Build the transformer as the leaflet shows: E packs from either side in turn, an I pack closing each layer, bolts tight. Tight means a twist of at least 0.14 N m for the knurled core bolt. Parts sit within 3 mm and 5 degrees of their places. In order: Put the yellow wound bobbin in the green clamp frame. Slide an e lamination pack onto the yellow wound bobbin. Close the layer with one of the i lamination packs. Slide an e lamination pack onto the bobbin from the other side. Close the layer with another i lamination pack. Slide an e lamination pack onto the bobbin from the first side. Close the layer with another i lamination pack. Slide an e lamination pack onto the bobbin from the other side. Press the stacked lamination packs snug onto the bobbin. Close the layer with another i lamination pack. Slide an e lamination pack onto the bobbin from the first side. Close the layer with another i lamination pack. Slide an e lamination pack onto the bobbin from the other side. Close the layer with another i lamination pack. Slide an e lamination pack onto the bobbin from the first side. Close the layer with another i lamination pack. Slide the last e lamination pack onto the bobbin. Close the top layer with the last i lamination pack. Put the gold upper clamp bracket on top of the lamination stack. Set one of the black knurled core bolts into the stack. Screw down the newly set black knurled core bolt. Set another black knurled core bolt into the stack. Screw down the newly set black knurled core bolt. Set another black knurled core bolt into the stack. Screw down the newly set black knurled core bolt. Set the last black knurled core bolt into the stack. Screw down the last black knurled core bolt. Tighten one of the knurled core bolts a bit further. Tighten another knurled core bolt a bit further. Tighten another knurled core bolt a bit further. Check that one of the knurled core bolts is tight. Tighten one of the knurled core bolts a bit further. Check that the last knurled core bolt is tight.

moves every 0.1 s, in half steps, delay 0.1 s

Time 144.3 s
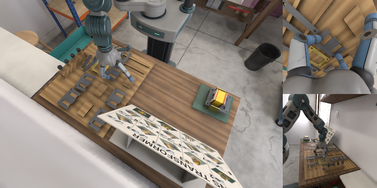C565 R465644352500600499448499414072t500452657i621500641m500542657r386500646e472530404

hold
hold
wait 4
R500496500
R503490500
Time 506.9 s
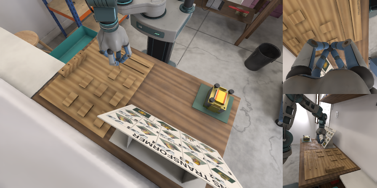C565 R480613344500600500600500491015t500483656i518500657m500517657r484500657e478521412

R611490456502440499500e533516458
R611490456500440497500e536516453
R611492456499438498500
R613494452500438500500
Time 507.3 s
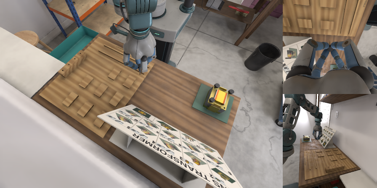C565 R504611334500600500593500536015t500483656i518500657m500517657r484500657e486523402

R614494454500440500500
R611494456499440498500
R611496456499440498500
R611494456499440498500
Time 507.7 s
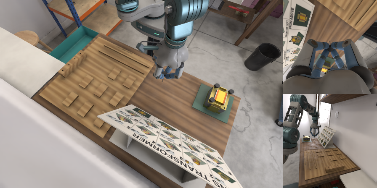C565 R528610324500600501567500574015t500483656i518500657m500517657r484500657e498526389

R611492456499440498500
R611492456497440500500
R611490456498440501500
R611488456500440500500
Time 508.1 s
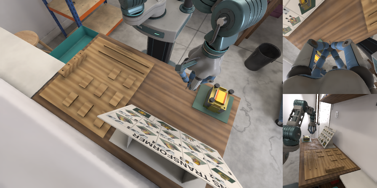C565 R553608315500600500527500596015t500483656i518500657m500517657r484500657e513532377

R613490455499440498500e583548443
R611494456499440498500e587552445
R605502458499442498500e591546450
R599510461499446498500e587548455
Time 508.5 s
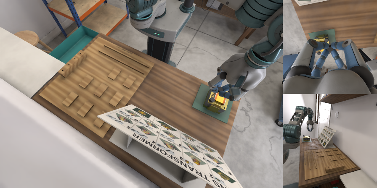C565 R577606305500600501482499598015t500483656i518500657m500517657r484500657e532541364

R580520469497458500500e571560463
R556526477497470500500e549560471
R530532486499482498500e523550481
R512536493e503540487
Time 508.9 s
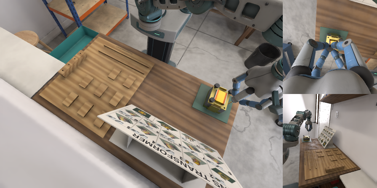C565 R592611299500600501454499589015t500483656i518500657m500517657r484500657e548553355

R503530497e492528491
R500520500
hold
hold
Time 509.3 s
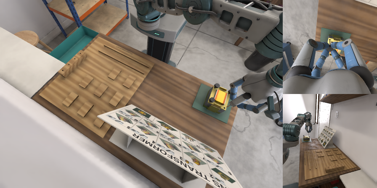C565 R593616298500600500453500588015t500483656i518500657m500517657r484500657e548559353

R498500501
hold
hold
hold
R501504502
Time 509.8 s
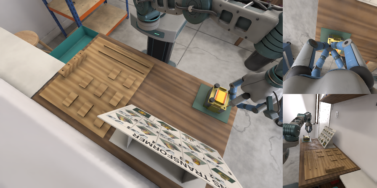C565 R593617299500600500453500588015t500483656i518500657m500517657r484500657e547559353

R500508503
R500510503t500513494i477500487r524500486
R500512503
R500510500
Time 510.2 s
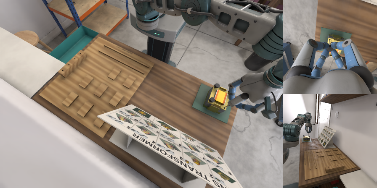C565 R593618299500600500453500588015t500483657i518500657m500517657r484500657e547561353

R500508500e497516493
R500508500e497516490
R500508500
R500504500
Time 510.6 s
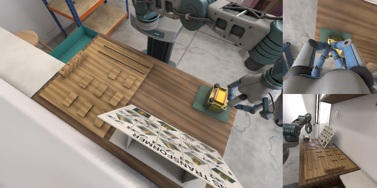C565 R594620299500600500453500588015t500483657i518500657m500517657r484500657e547564352

R498502501
R498504501
R498504501
R500506500
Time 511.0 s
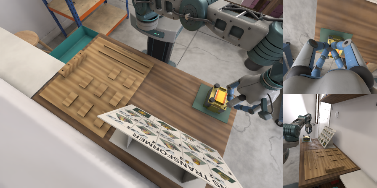C565 R593621299500600500453500588015t500483657i518500657m500517657r484500657e546564352

R499508498
R500508500
R500508500
R500512500
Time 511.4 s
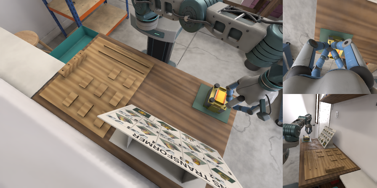C565 R593622299500600500453500588015t500483657i518500657m500517657r484500657e546565352

R500518500
R500500500
hold
hold
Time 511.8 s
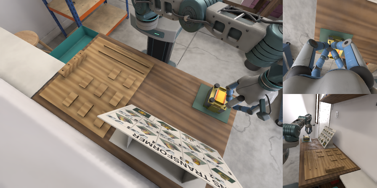C565 R594622299500600500453500588015t500483657i518500657m500517657r484500657e546566352

hold
hold
hold
R498502501
R498504501
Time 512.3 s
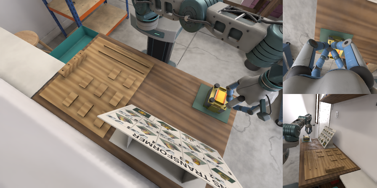C565 R594622299500600500453500588015t500483657i518500657m500517657r484500657e546565352

hold
R500506500
hold
hold
R498504501
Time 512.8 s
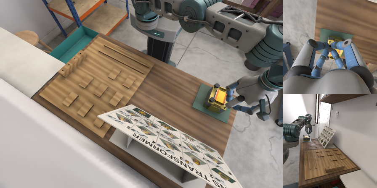C565 R593622299501600500453500588015t500483657i518500657m500517657r484500657e546566352

hold
R498502501
R501500502
hold
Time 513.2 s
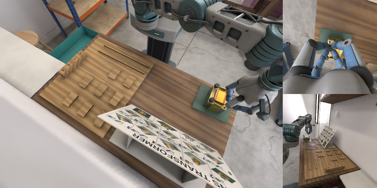C565 R593622299500600500453500588015t500483657i518500657m500517657r484500657e546565352

R501500502
R503498500
R502500499
R502504499
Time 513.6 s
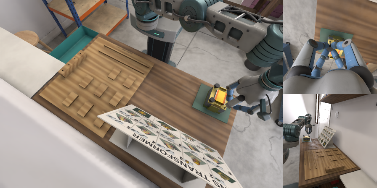C565 R594622299500600500453500588015t500483657i518500657m500517657r484500657e547565352

R500506500
R500508500
hold
hold
R496504498
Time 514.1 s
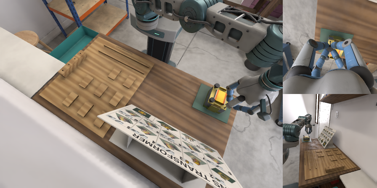C565 R594622299500600500453500588015t500483657i518500657m500517657r484500657e547566352

R497504497
hold
R497502500i477499486r524499485
R496502501
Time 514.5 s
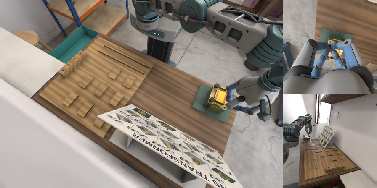C565 R594622298500600500453500588015t500483657i518500657m500517657r484500657e547565351

R496500501
R497498503
R498500501
R500504500
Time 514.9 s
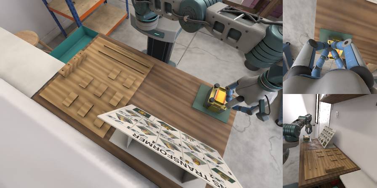C565 R593622299500600500453500588015t500483657i518500657m500517657r484500657e546565352

R500506500
R501508502
R500508500
R500508500
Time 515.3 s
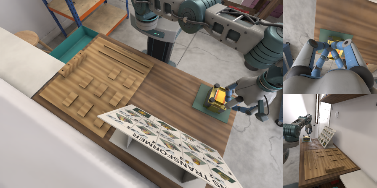C565 R593624299500600500453500588015t500483657i518500657m500517657r484500657e546567351

R500508500
R498510501
R498510501i477499487m499478488r524499485
R500508500
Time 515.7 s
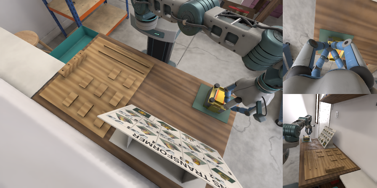C565 R593626299500600500453500588015t500483657i518500657m500517657r484500657e546569351

R500508500
R498510501
R498510501i477499486r524499485
R500506500i477499486r524499485
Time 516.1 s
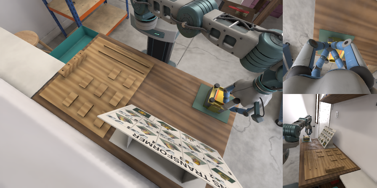C565 R593628299500600500453500588015t500483657i518500657m500517657r484500657e546571351

R500506500i477499486m499478487r524499485
R500508500499500498500i477499486m499478487r524499485
R498510501i477499486m499478487r524499485
R498510501i477499486m499478487r524499485
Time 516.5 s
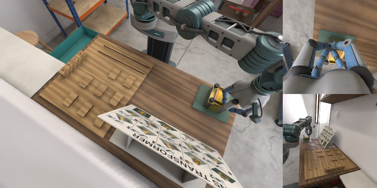C565 R593629299501600500453501588015t500483657i518500657m500517657r484500657e545573351

R500510500i477499487r525499485
R497510500498500501500i478499487m499478488r525499485
R497512500i478499487m499478488r525499485
R499512498i478499487m499478488r525499485
